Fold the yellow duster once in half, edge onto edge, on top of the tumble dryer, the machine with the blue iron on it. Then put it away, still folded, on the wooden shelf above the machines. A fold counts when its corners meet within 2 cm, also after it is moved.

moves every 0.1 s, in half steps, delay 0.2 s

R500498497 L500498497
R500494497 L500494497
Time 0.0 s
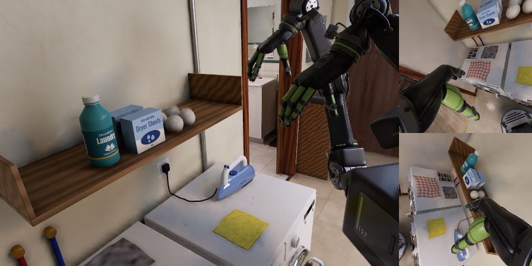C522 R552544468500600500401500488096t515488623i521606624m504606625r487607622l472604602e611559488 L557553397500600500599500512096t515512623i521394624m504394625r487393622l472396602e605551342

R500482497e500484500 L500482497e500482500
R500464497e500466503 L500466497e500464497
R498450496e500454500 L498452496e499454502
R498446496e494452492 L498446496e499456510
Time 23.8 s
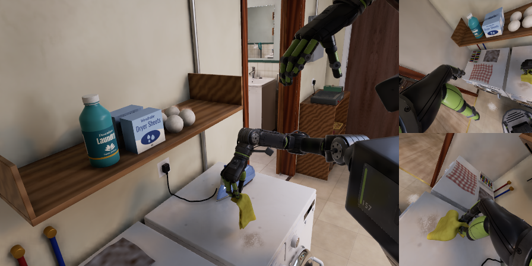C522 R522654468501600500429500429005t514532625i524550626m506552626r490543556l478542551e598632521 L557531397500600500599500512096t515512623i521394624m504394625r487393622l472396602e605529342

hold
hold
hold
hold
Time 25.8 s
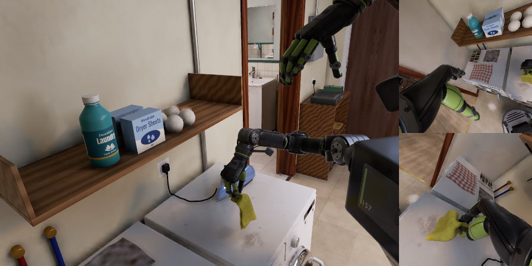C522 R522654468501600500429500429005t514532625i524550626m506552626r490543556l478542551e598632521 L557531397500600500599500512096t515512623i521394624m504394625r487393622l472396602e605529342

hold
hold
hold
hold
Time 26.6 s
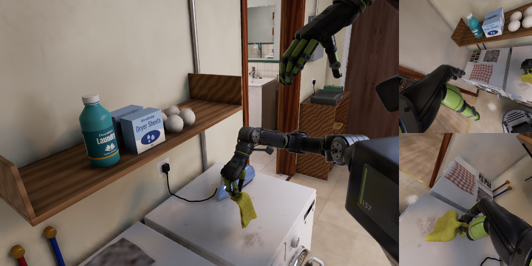C522 R522649468500600499426499432005t514532625i524550626m506552626r490543556l478542551e598630522 L557531397500600500599500512096t515512623i521394624m504394625r487393622l472396602e605529342

R506406500493522505500
R506400500492524504500
R504396501490526505500
R504396501490526505500
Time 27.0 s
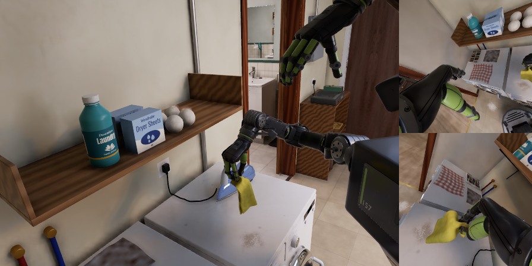C522 R523630469495600494416493446005t513532625i524550626m506553626r490543556l478542551e597620524 L557531397500600500599500512096t515512623i521394624m504394625r487393622l472396602e605529342

R504398498492526506500
R506398500493526505500
R506398500492526504500
R504398498490524505500
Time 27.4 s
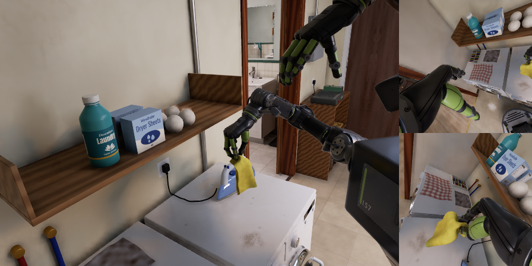C522 R523610469490599490409487461004t513532625i524550626m506553626r490543556l478542551e600603526 L557531397500600500599500512096t515512623i521394624m504394625r487393622l472396602e605529342

R503396500490524505500
R502398501490526505500
R502398501492526506500
R503396500492526506500
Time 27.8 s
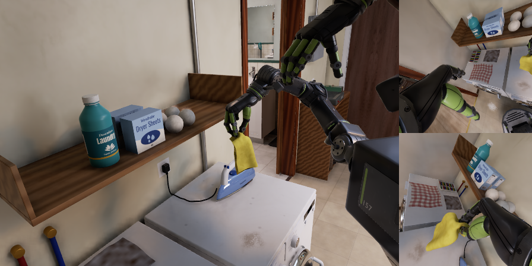C522 R523588469484598486404481480004t512532625i524550626m506553626r490543556l478542551e610578523 L557531397500600500599500512096t515512623i521394624m504394625r487393622l472396602e605529342

R502396501493526505500
R495400506493528505500
R479408519496530505500
R461420530499534502500
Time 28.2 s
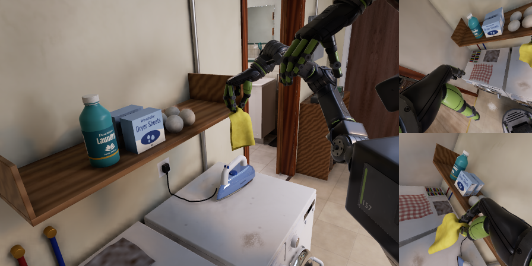C522 R522563470476596484403476503004t511532625i524549625m506553627r490543556l478542551e615559513 L557531397500600500599500512096t515512623i521394624m504394625r487393622l472396602e605529342

R443442543503534500500
R428464552507532498500e451460459
R421484556510530495500e434478470
R418494559510528495500e424490475
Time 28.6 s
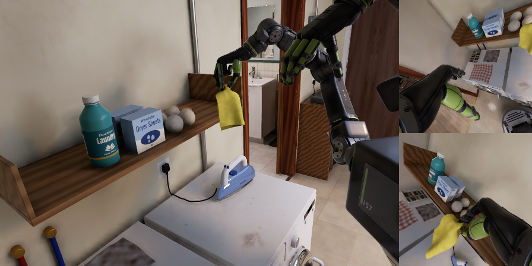C522 R511550479473596492406476526004t511532625i523549625m506553627r490543556l478542551e609547502 L557531397500600500599500512096t515512623i521394624m504394625r487393622l472396602e605529342

R418498559511528496500e420496474
R420498558511528496500m499490495e414504472
R423500561512528495500e412508465
R427504564511526493500e410514458
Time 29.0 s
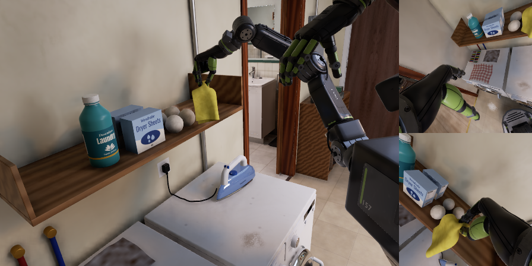C522 R493550493478597504413478543004t510533624i523549625m506553627r490543556l478542551e591545496 L557531397500600500599500512096t515512623i521394624m504394625r487393622l472396602e605528342

R445514571509524492500e422520466
R468528578506522490500
R506538576503516490500
R540544565501508490500
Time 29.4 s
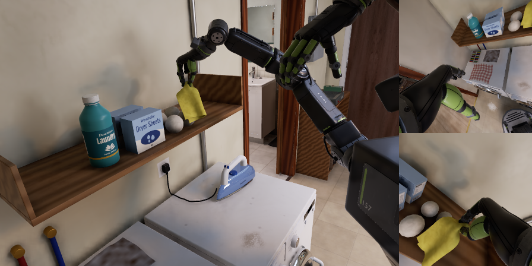C522 R481554509487598513420481557003t510532624i523548625m506553627r490543556l478542551e574549488 L557531396500600500599500512096t515512623i521394624m504394625r487393622l472396602e605529342

R557546553498502490500
R556544545495500490500
R547542537495500490500t506519495
R540540534496500489500
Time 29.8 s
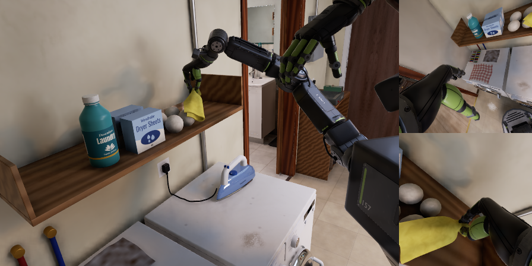C522 R489563521494599513421487560003t510532624i523548625m506553627r490543556l478542551e580552497 L557531397500600500599500512096t515512623i521394624m504394625r487393622l472396602e605529342

R535536530496500489500
R534532528496502492500i498493497
R532528527498502493500
R530522523497500495500
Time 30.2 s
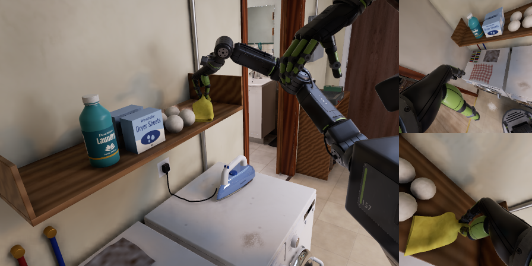C522 R499573529502600509421496561003t510532625i523548625m506553627r490543556l478542551e587558507 L557531396500600500599500512096t515512623i521394624m504394625r487393622l472396602e605529342

R527516520498500496500t506520494m499489495
R523510517500500497500
R512504507
R506500500
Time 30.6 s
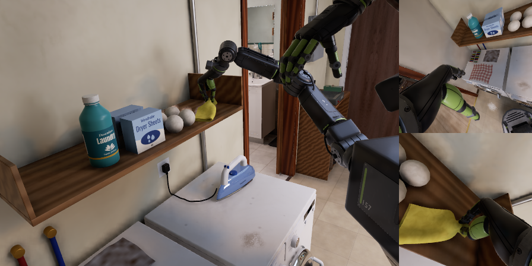C522 R504578535505600508421499561003t510532625i523547625m507553627r490543556l478542551e591562511 L557531397500600500599500512096t515512623i521394624m504394625r487393622l472396602e605529342

hold
R503496497
R504498498
R512508505498500499500
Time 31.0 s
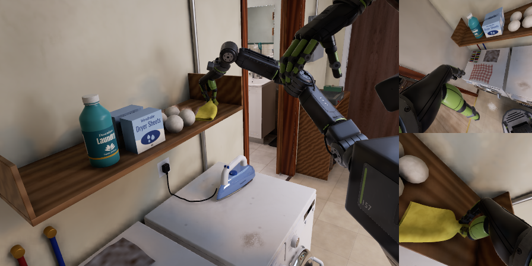C522 R505578535505600508421499561003t510532625i523547625m507553627r490543556l478542551e591562511 L557531397500600500599500512096t515512623i521394624m504394625r487393622l472396602e605529342

R519518511
R518522513499500502500
R512518507499500502500
R507512501
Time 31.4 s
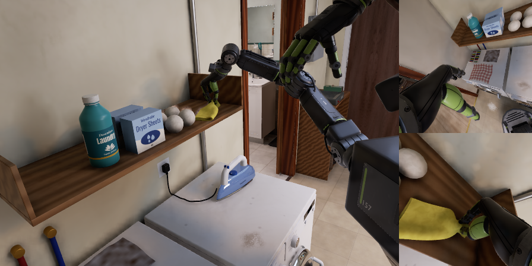C522 R507582537505600507421500561003t510532625i523547625m507553627r490543556l478542551e594565514 L557531397500600500599500512096t515512623i521394624m504394625r487393622l472396602e605529342

R504506498
R503504497
R503504497
R504506498
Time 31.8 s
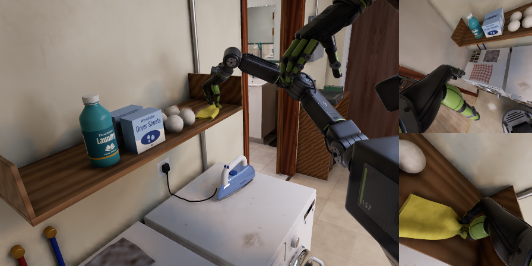C522 R508584538505600507421500561003t510532625i523547625m507553627r490543556l478542551e595567515 L557531397500600500599500512096t515512623i521394624m504394625r487393622l472396602e605529342

R504506498
hold
hold
R501502498
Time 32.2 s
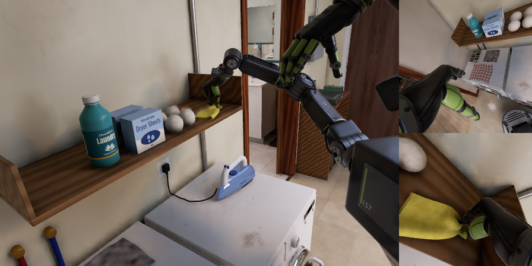C522 R508585537505600507421500561003t510532625i523547625m507553627r490543556l478542551e595568516 L557531397500600500599500512096t515512623i521394624m504394625r487393622l472396602e605529342

hold
hold
R501498498
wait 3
R503498497
hold
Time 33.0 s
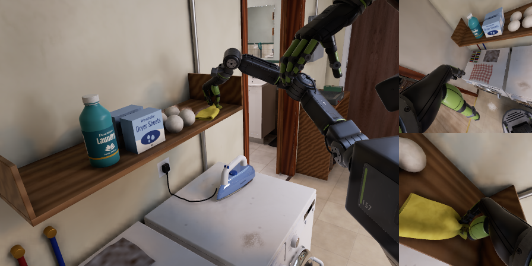C522 R508585538506600507421500561003t510532625i523547625m507553627r490543556l478542551e595568516 L557531397500600500599500512096t515512623i521394624m504394625r487393622l472396602e605529342

hold
R501498498
hold
Rt506516495i499498499m499494496r500500501
Rt505502499i501512502m500508499r500498503l500499501
Rt505487499i502524502m500520499r500498505l500499505
Rt505482500i501530501m500521499r500498508l501498507
Rt503480499i500527497m500521499r500499507
Rt501490500i498522496m500511500
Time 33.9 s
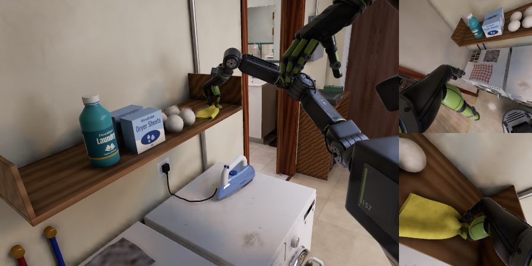C522 R508585538506600507421500561020t514527624i524560627m506565626r490541560l478541554e595567515 L557531397500600500599500512096t515512623i521394624m504394625r487393622l472396602e605529342

Rt500497500i498514496l500500502
Rt500501500i499509497r500500501
Ri500499500
Ri501494503
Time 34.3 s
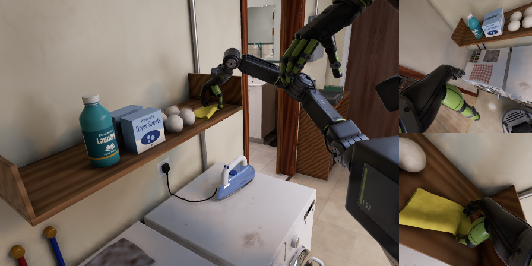C522 R508585538506600507421500561055t515513624i522586623m506580625r490540565l479539559e595567515 L557531397500600500599500512096t515512623i521394624m504394625r487393622l472396602e605529342

R503490497502500501500i501492503
R504480495502500504500t500505500i501496502m500497500
R504464493502500507500t500511499i500496500m500495499r500500498l501500498
R506450490504500511500t500499500i500498500m500501500r499500500l500499500
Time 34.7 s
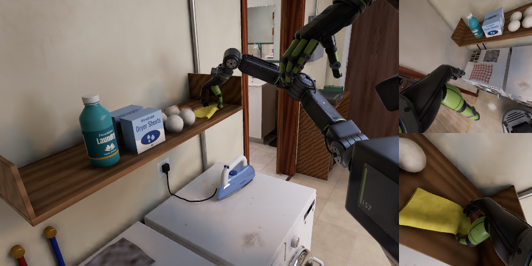C522 R508584538505600507421500561051t515514624i523581625m506580625r490540566l478540560e595567515 L557531397500600500599500512096t515512623i521394624m504394625r487393622l472396602e605529342

R512436476504500517500m500502500r500500501
R522430458506498521500l500500501
R531432442508500525500
R538442430505500528500
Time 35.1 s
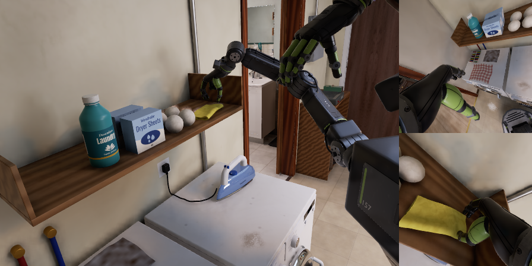C522 R508573534495599510421490561048t515516624i523579625m506579625r490540566l478539559e599564515 L557531397500600500599500512096t515512623i521394624m504394625r487393622l472396602e605529342

R537456432505500525500
R531466442503500521500
R522472456503500515500
R517478467501500511500
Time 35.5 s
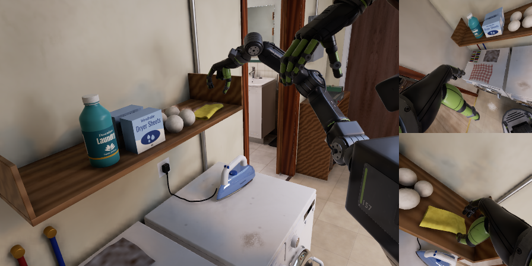C522 R515562521476596514425472560050t515514624i523579625m506579625r490540566l479539560e606566517 L557531397500600500599500512096t515512623i521394624m504394625r487393622l472396602e605529342

R511486478502500507500
hold
hold
hold
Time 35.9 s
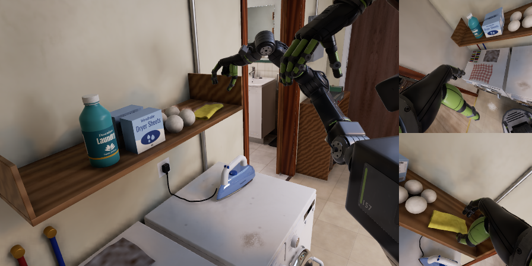C522 R517558515469594516427466559050t515514624i523579625m506579625r490540566l479539560e608566517 L557531397500600500599500512096t515512623i521394624m504394625r487393622l472396602e605529342

hold
hold
hold
hold
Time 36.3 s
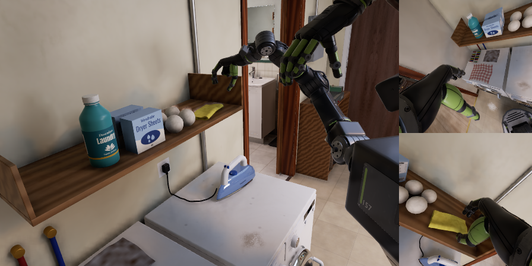C522 R517558515469594516427466559050t515514624i523579625m506579625r490540566l479539560e608566517 L557531397500600500599500512096t515512623i521394624m504394625r487393622l472396602e605529342

hold
hold
hold
hold
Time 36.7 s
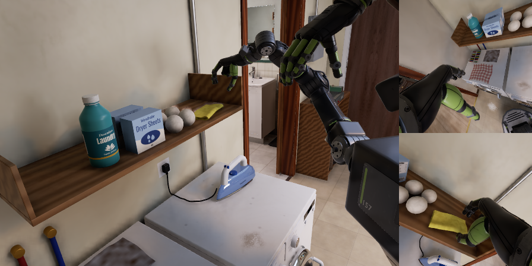C522 R517558515469594516427466559050t515514624i523579625m506579625r490540566l479539560e608566517 L557531397500600500599500512096t515512623i521394624m504394625r487393622l472396602e605529342

done
